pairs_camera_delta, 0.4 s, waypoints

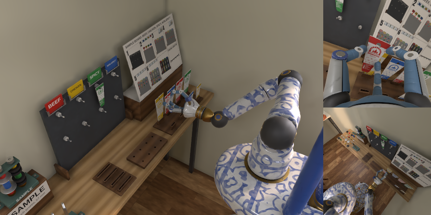R 37 -33 1399, -85 -34 41, 53 -47 71, 46, tips 0 -35 146, 25 17 145, -24 16 145. Base. Camera 1088, 0 -76 -65

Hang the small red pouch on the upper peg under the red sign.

position x=-112 y=+42 z=-100 rotation rx=+0.0 ry=-0.1 rz=+0.0 grip=-15 thumb thumb_x=+0 thumb_y=+7 thumb_z=-2 index index_x=-3 index_y=-5 index_z=-2 middle middle_x=+2 middle_y=-4 middle_z=-1
